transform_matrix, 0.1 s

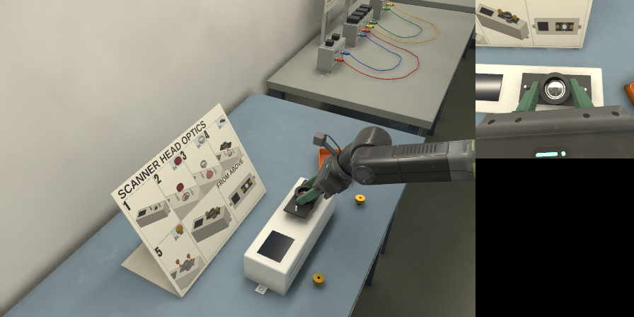R 658 84 929, 59 14 -79, 24 -97 1, 53. Base. Camera 287 805 1666, 50 -61 -62, -79 -62 -3
matrix: 0.770 0.244 0.589 0.658 0.197 -0.970 0.144 0.084 0.607 0.005 -0.795 0.929; gripper: 0.053
base: 0.000 0.000 0.000

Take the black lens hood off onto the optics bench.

matrix: 0.771 0.244 0.588 0.658 0.197 -0.970 0.144 0.084 0.606 0.005 -0.796 0.938; gripper: 0.043
